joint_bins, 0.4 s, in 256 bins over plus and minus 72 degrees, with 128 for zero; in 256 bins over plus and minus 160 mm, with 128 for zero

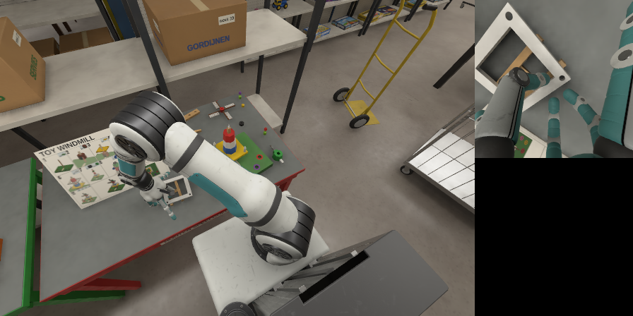R joints -38 49 102 -9 35 -35, 464 292 39, -2 -13 -99, 17 98 -13, 30, tips 0 -23 147, 113 -37 129, 14 19 147, -14 19 147, -111 -36 131. Torso joints 734. Base. Camera 5 157 888, 49 -26 -83, -46 -89 0

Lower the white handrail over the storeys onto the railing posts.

127 130 128 126 127 130 49 128 128 128 128 128 128 128 128 128 128 128 128 128 128 128 128 128 128 128
